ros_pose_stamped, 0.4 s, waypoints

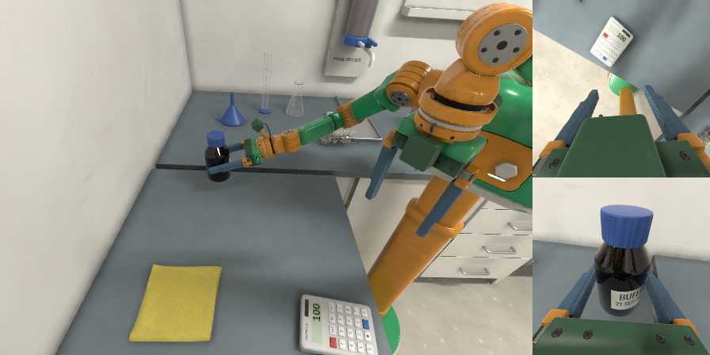R 349 -533 956, 75 -60 -29, -63 -77 -3, 70. L 346 -64 1141, 0 1 -100, -16 -99 -1, 76. Camera 676 -35 1416, -56 -50 -66, -70 71 6
right_pose: {position: {x: 0.3491, y: -0.5328, z: 0.9564}, orientation: {x: 0.754, y: -0.278, z: 0.565, w: 0.188}}
right_gripper: {position: 0.0696}
left_pose: {position: {x: 0.3461, y: -0.0638, z: 1.1411}, orientation: {x: -0.997, y: 0.080, z: 0.002, w: 0.005}}
left_gripper: {position: 0.0760}

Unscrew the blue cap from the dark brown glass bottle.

right_pose: {position: {x: 0.3721, y: -0.4264, z: 0.9590}, orientation: {x: 0.786, y: -0.164, z: 0.588, w: 0.102}}
right_gripper: {position: 0.0597}
left_pose: {position: {x: 0.3259, y: -0.0988, z: 1.0991}, orientation: {x: -0.990, y: 0.140, z: 0.002, w: 0.002}}
